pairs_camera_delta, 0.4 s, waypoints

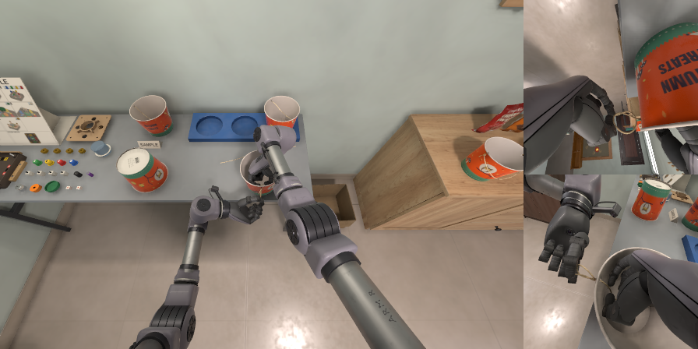R 4 43 779, 21 76 62, -96 4 27, 5, tips 15 32 108, 22 60 110, 5 43 74, -11 40 66, -27 37 60. L 10 96 727, 91 -41 -1, -31 -67 -67, 0, tips 15 -41 108, 21 -49 109, 5 -45 63, -12 -43 56, -28 -40 51. Base. Head 0 62. Camera 1596, 0 -47 -88

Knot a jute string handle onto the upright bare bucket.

R: position x=+0 y=-1 z=+0 grip=-4 thumb thumb_x=+0 thumb_y=+4 thumb_z=+0 index index_x=-1 index_y=-4 index_z=-1 middle middle_x=+0 middle_y=+0 middle_z=+0 ring ring_x=+0 ring_y=+0 ring_z=+0 little little_x=+0 little_y=+0 little_z=-1 | L: position x=+0 y=+0 z=+0 grip=+1 thumb thumb_x=+2 thumb_y=-7 thumb_z=-3 index index_x=+0 index_y=+7 index_z=-5 middle middle_x=+0 middle_y=+0 middle_z=+1 ring ring_x=+0 ring_y=+0 ring_z=+0 little little_x=+0 little_y=+0 little_z=+0 | base forward=+0 left=+0 turn_left=+0.0
